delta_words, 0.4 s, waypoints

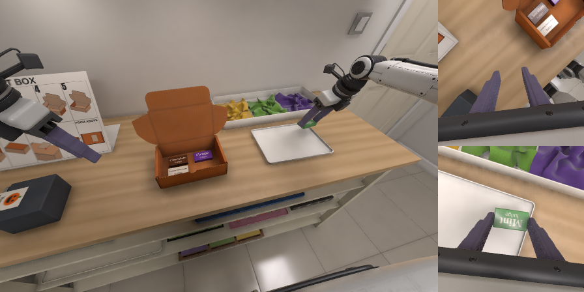R 382 405 550, -13 94 32, 93 0 38, 69. L -335 301 269, 18 97 19, 92 -10 -37, 44. Base. Camera 1326, 0 71 71, 100 0 0

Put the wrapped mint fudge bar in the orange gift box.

R left 112 up 30 near 64 cw 2 close 10 L right 0 B500500500
